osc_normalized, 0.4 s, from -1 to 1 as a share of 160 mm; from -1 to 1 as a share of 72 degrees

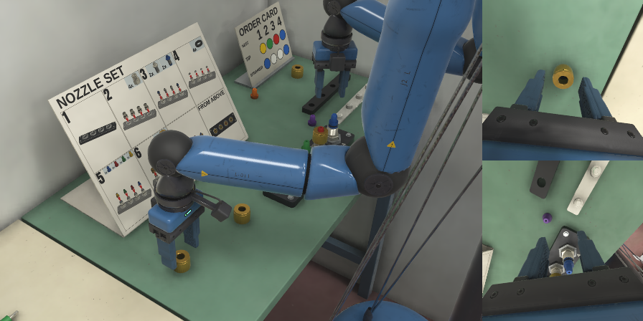R 372 -197 108, 0 0 -100, -80 -61 0, 46. L 381 365 44, 0 0 -100, 0 100 0, 54. Base. Camera -109 891 812, 44 -65 -62, -82 -57 1

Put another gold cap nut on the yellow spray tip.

[0.000, 0.000, 0.000, 0.000, 0.000, 0.000, 0.03, -0.003, 0.000, -0.137, 0.000, 0.000, 0.000, -0.15, 0.000, 0.000, 0.000]
